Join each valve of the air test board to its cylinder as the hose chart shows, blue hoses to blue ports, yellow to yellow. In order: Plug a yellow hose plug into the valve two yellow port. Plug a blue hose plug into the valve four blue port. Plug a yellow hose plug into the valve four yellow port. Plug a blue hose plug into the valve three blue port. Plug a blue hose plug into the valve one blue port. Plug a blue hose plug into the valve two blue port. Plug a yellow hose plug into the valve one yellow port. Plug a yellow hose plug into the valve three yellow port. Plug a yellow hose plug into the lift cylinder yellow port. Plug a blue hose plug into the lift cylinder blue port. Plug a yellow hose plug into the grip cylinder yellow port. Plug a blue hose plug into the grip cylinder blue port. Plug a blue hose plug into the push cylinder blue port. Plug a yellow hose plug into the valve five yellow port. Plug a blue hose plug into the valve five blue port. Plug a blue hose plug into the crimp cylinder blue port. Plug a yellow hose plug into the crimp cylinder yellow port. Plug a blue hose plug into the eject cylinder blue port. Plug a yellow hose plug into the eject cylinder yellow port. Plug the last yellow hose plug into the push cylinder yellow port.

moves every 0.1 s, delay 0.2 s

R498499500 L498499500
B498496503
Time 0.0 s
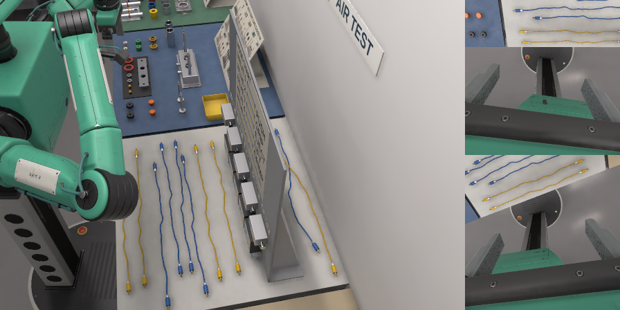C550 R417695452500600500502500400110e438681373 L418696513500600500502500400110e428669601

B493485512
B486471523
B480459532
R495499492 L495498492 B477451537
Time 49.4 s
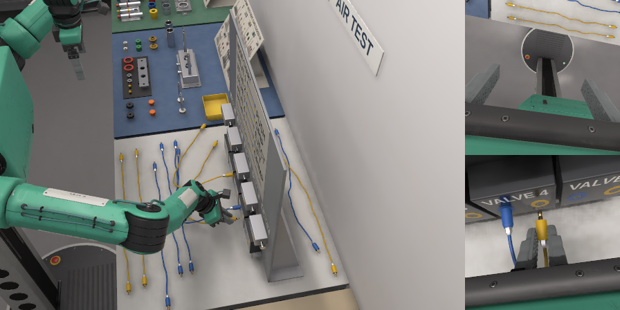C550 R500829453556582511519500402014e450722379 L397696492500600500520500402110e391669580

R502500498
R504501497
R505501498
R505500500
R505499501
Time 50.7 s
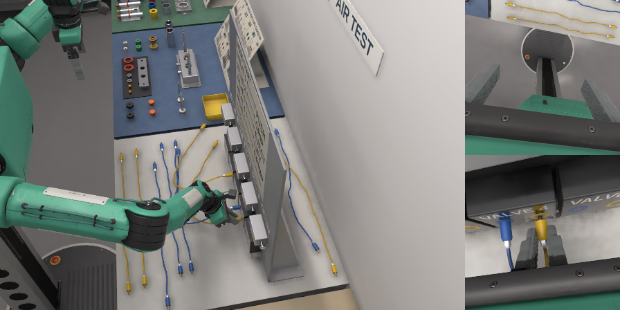C550 R504829453556582511519500402013e450723380 L397696492500600500520500402110e391669580

R507499501
R509499501e499507502
R511499501e499510500
R512500501
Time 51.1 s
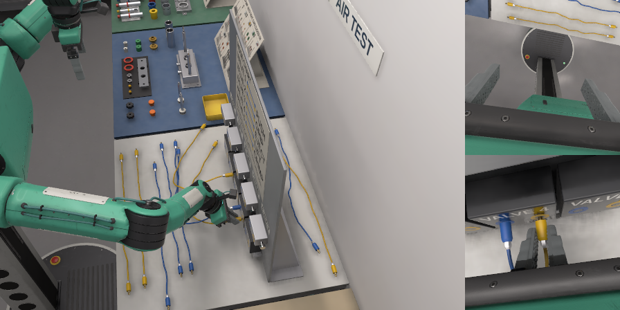C550 R505829453556582511519500402013e450723381 L397696492500600500520500402110e391669580

R510500501e499507501
hold
R506499500
R503499499
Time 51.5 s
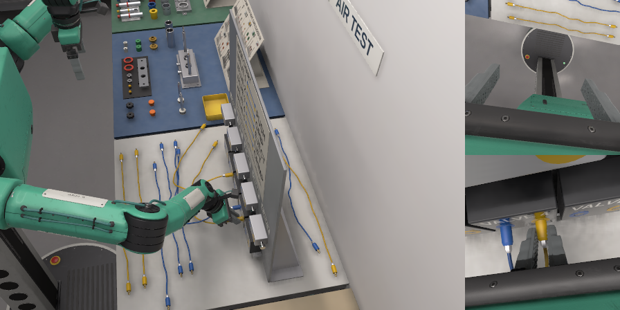C550 R506829453555583511519500402013e450725380 L397696492500600500520500402110e391669580

R500499499
R498499499
hold
hold
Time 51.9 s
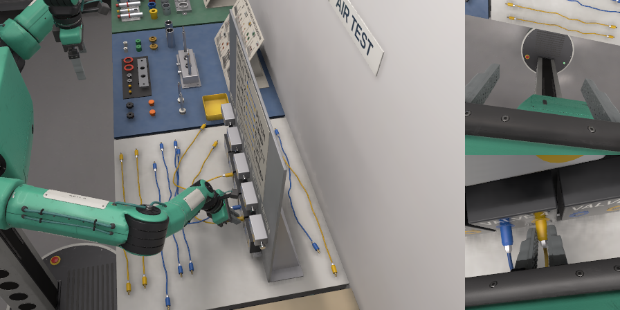C550 R506829453556582511519500402013e450725379 L398696492500600500520500402110e391669580

R498500499500499500515
hold
R499499499500500500500
hold
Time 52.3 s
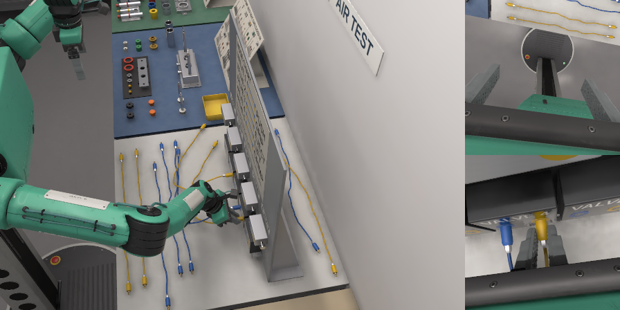C550 R505829453556582512520500402029e450725378 L397696492500600500520500402110e391669580

hold
hold
R493493498 L501506503501499500500e494499506
R487486496 L503513508501497499500e487498511
R480479492500501500500 L506521514502495498500
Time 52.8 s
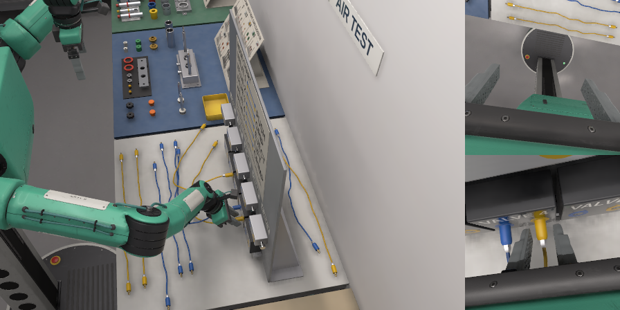C550 R505829453556582512520500402028e450725378 L398697492500600500521500402110e390668580

R475477488500502500500 L509528517502493498500
R472478482500508500500 L512534518503490498500
R471481477500514500500 L514537518504488497500
R474486476500518500500 L514539519505487496500
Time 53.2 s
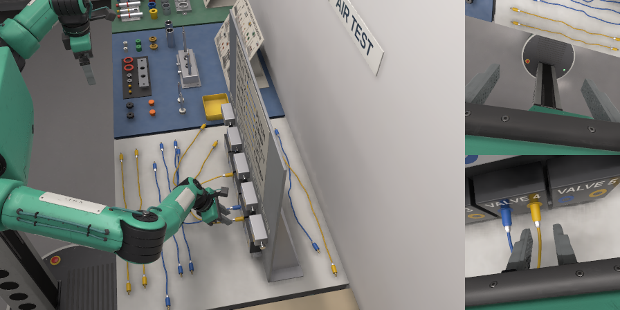C550 R495820447557582509515500401028e449719369 L402708499502600504531503405110e386673586

R477491476499519500500 L514539521506486496500
R478494477499518500500 L513538521506486496500e495516510
R479495478500518500500 L513537521506485496500
R480495478500519500500 L513537521506484495500
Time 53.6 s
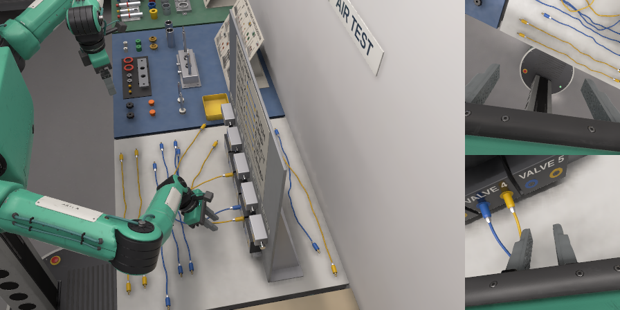C550 R486816438557582494490500401028e448719364 L408725508505599512549508413110e384681591

R482496478500519500500 L512535520506484495500
R482497478500518500500 L510534520506484495500
R482497479500518500504 L509533518506485496492
R483497479499518500500 L508534517506484496500
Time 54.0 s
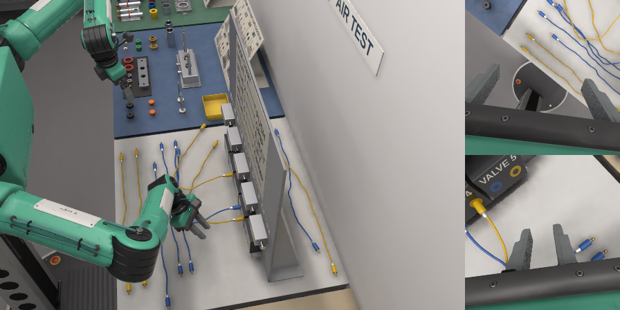C550 R478814429554582480464501407028e447720360 L413740517507597522568512428110e383688593

R484497480499518500500 L508535517506484495491
R484499480500518500497 L508536516506484495500e504515499
R484500480500519500500 L509536516506484495491
R484501479500519500500 L509536515506484496500
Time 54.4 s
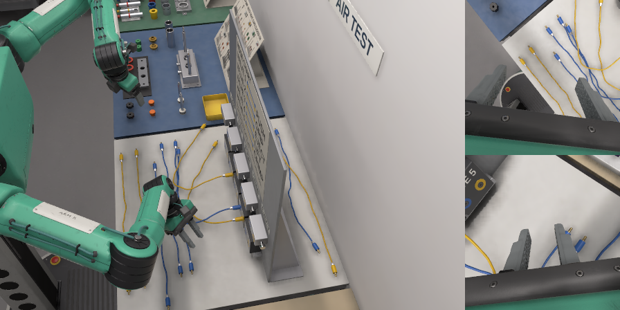C550 R472813420546582466441500419029e446723358 L417755524506595532584513447093e383695594

R484502478500518500500 L509536514506484496491
R483503477500518500500 L508538514506484496500
R483503476500518500500 L508538515506485495490
R483504475499518500505 L506539516506485495500e506519495
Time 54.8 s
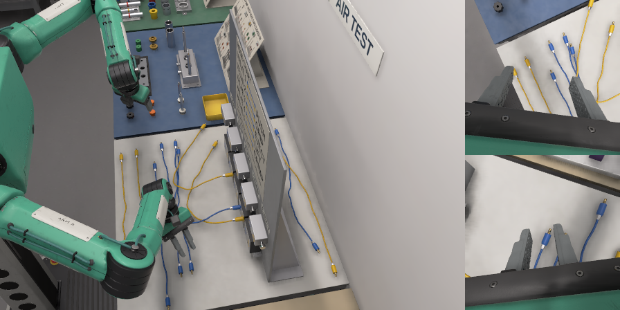C550 R466814411536582455422501438029e443726353 L421771531502591541594512469075e386703593

R482506475499518500500 L505540516506484496490
R481508474500518500500e492505487 L506539515506485496500
R480511473500518500497 L508540514506485496489
R481515473500517500500 L508541513505486496500
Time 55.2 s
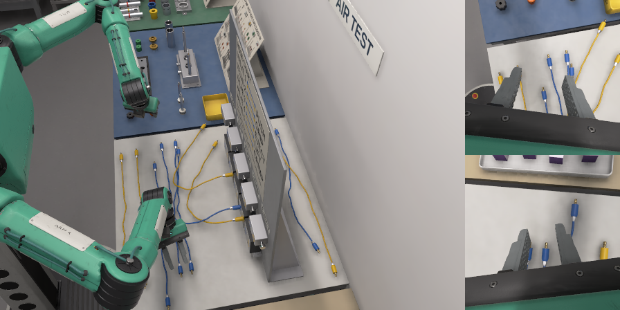C550 R459817401523582447408500461034e440728347 L424788538497587549599508492055e389712591

R483519474500514500500 L506543513504487496490
R487521479500509501500 L505545511504489496500e507524490
R491521486 L504544508504490497500
R494519491 L504542506503493497500
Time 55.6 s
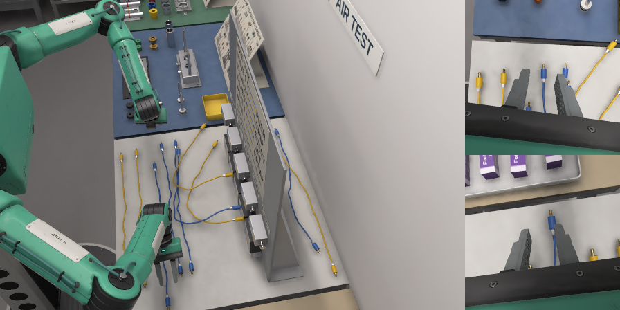C550 R452825390512582444402500479031e436732341 L427806543491584554599503512034e391722588

R497514495 L503538504502495498500e505521489
R498507499 L501532502
L499527501500500499503
L499520500
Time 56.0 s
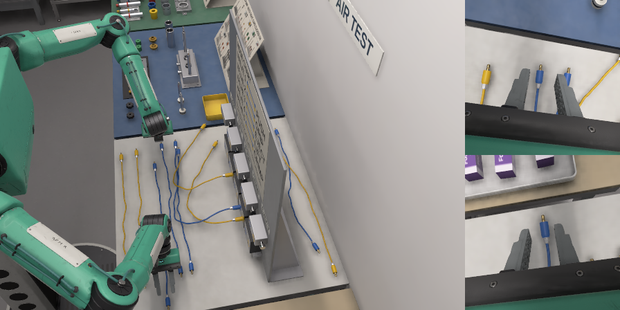C550 R451831387511582444402499480031e435735341 L429823545488582557598500520034e393731583

R499499500 L499514500
L499508499500500500495
hold
hold
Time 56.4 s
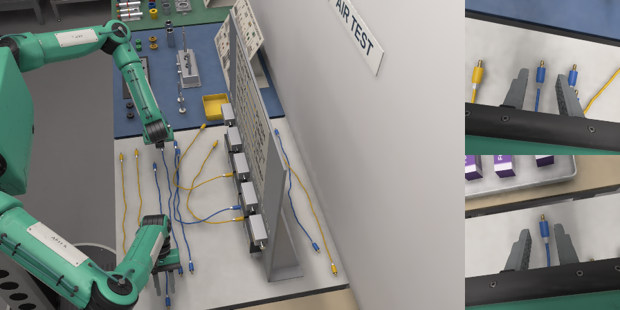C550 R451831388511582444402499480031e435735341 L428830545489582557598500520036e393735581

hold
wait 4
L499498500
hold
hold
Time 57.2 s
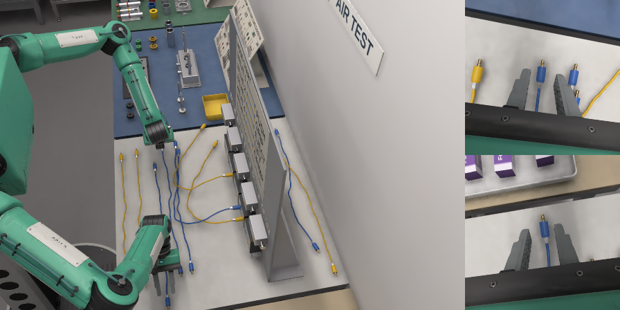C550 R451831388511582444402499480031e435735341 L428830545489582557598500520032e394735581

hold
L498505503500499500503
L498512505499498500500e500504498
L498517505499498500495
L498520503500498500494
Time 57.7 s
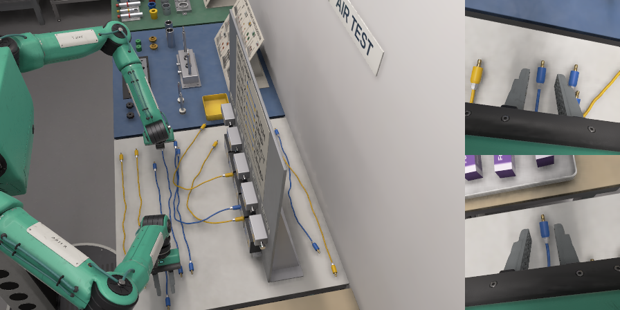C550 R451831388511582444402499480031e435735341 L428832546488582556598500521035e393736581

L498519502
L499516501
L500512501
L500509500
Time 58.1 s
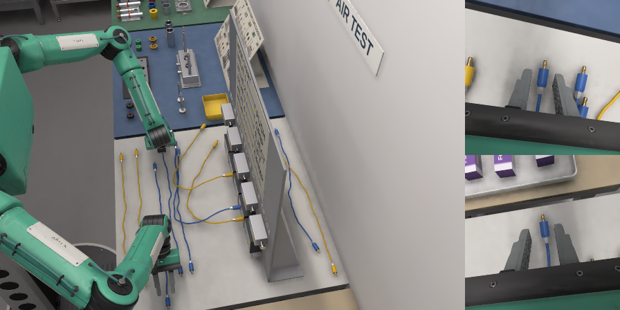C550 R451831388511582444402499480031e435735341 L428840547487582556597500523029e393740579

hold
hold
hold
L499501500499500500471
hold
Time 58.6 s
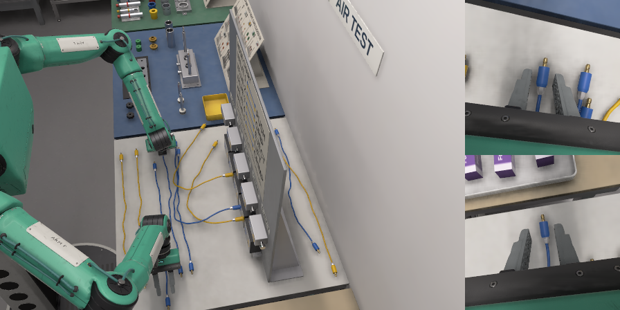C550 R451831388511582444402500480031e435735341 L428842547487582556597500523029e393742578

hold
L499501501500500500500
hold
hold
L499494500e502495500
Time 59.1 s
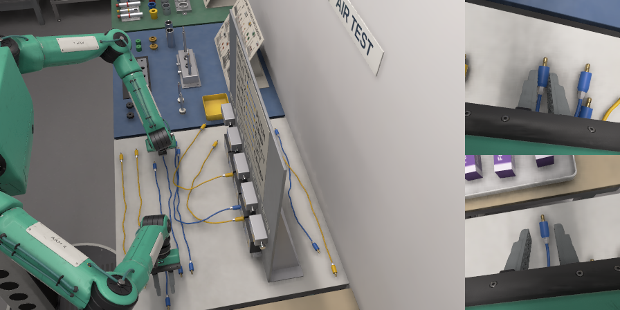C550 R451831387511582444402499480031e435735341 L428842547487582556597500523014e393742578

L498486498
L500476494500501500500
L502471489500503500500
L506469482500508500500e511485496
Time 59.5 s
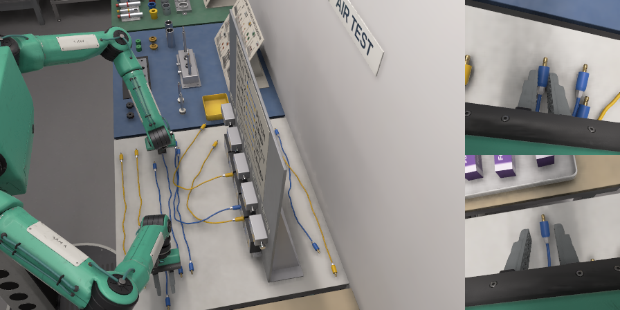C550 R451831388511582444402499480031e435735341 L428837546487582556598500522014e393739579

L510470477500514500500
L512474475500517500500
L511479476500517500500
L511482477500518500500
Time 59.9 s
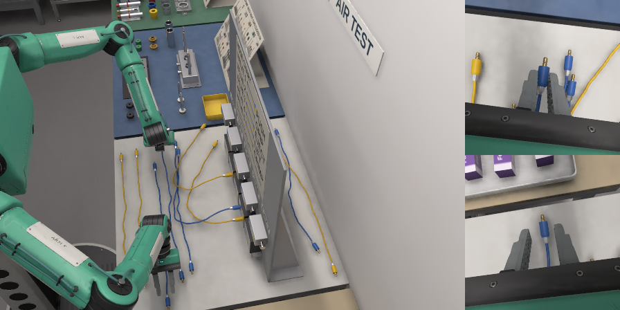C550 R451831387511582444402499480031e435735341 L432825538497582557600500505014e398732578

L511485478500518500500e514489487
L511488479500518500500
L511490479500518500500
L511491479500518500500
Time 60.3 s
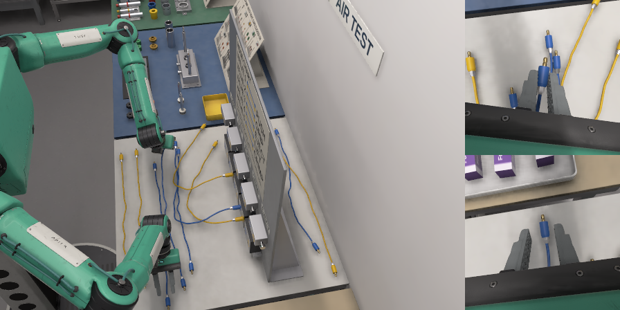C550 R451831388511582444402499480031e435735341 L438819528512582556598500479013e403728574

L511493478500518499500e511492487
L512495478500518499500
L512495478500518500500
L512496477500518500500
